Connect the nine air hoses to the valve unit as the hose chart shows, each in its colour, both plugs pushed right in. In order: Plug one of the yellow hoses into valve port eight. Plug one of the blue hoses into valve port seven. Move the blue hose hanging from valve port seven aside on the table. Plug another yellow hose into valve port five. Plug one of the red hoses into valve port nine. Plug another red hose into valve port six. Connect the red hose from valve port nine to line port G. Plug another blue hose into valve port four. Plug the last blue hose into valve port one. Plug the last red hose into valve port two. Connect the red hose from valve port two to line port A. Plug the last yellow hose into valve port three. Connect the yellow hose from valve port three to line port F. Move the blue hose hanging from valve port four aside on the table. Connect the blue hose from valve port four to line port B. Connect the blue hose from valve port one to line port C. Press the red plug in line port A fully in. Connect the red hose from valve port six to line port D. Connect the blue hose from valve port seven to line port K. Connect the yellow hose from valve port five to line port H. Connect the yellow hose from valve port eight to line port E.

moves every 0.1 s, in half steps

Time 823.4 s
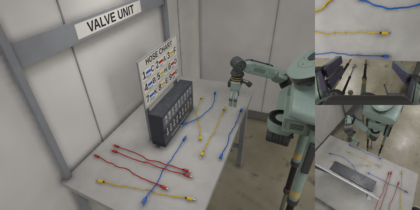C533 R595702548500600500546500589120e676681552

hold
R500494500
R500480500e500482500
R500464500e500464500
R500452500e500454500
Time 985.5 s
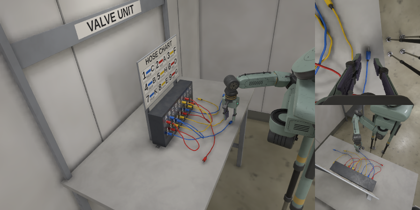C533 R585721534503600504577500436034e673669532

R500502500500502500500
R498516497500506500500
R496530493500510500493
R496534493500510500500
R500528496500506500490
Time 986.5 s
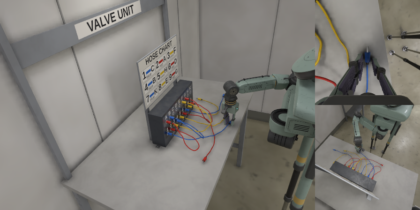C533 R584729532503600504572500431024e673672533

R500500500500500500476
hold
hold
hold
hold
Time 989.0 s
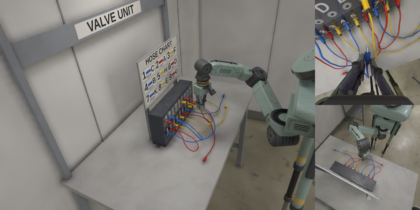C533 R537686519497600504577500564013e620662543

R395490476501438502500e398498484
R398490477501446502500
R407496480501460502500
R424514489501478502500
R446532496501492502500
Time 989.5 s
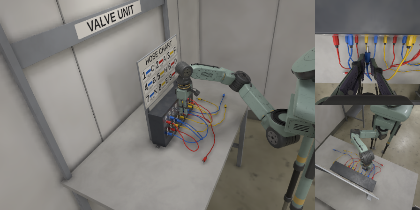C533 R514686514496600502548500588013e595662537

R471534502
R487528506
R496516505
hold
hold
hold
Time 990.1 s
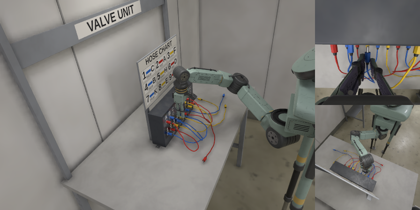C533 R511691515495600503548500588013e593666538

R498498501
R494498502500498500500
R490500504e495496496
R490500506e498496497
R490500506e495496496
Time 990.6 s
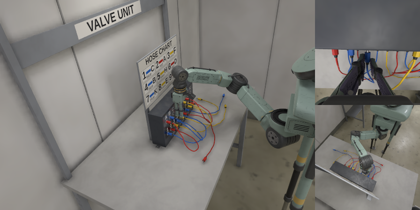C533 R509691515495600502547500588013e592665537

R490500506
R490500506
R488500507501500502500
R487500506
R485500507502500503500
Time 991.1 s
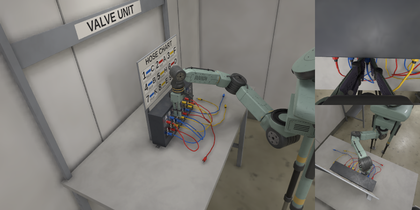C533 R507691517496600502547500588013e590665536

R485498507503500505500
R484498508
R482498509
R490498506
R497500502499500503500
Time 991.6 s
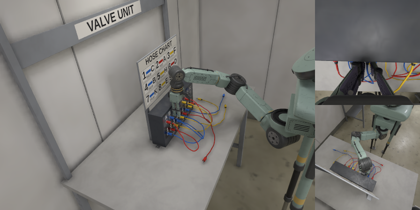C533 R505691518495600503547499588013e589665536

R500498500
R502498499
hold
hold
R500498500500500500512
hold
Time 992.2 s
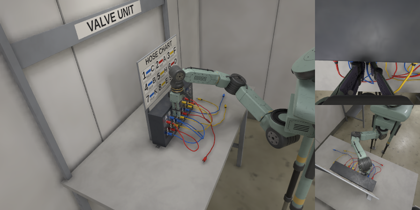C533 R505691518495600503547500588014e589665536

hold
hold
hold
hold
R505490497
R512470493
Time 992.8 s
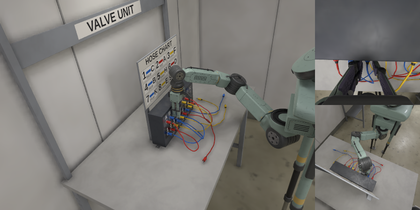C533 R506690517495600503547500588025e589665536

R516454476
R519450451500502500500e499466484
R505460429500504500500e487466475
R483476416500504500500e465474467
R463492426e453486466
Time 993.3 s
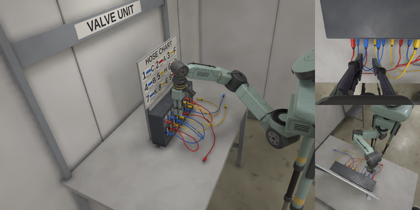C533 R507680503494600503549500587025e586658531

R453502452e450492465
R455510481
R464520503500502500500
R474530512
R483538511500500500500
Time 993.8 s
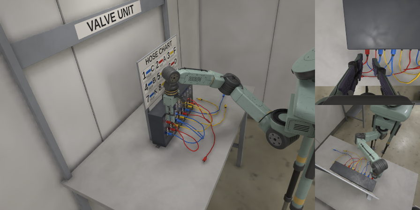C533 R497683498495600503550500587025e577659525

R490536506
R495530503
R498522501
R498514501
R498508501
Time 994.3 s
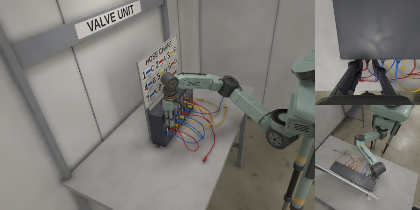C533 R495691499495600503550500587025e577663527

R500504500
hold
hold
R500500500500500500475
hold
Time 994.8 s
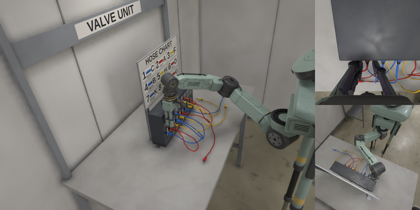C533 R495691499495600503550500587025e577663527

hold
hold
hold
hold
hold
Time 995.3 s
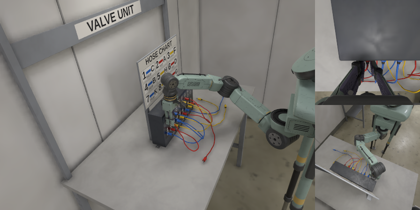C533 R495691499495600503550500587013e577663527

hold
hold
hold
R498498501
R497498502
R493498504501500502500
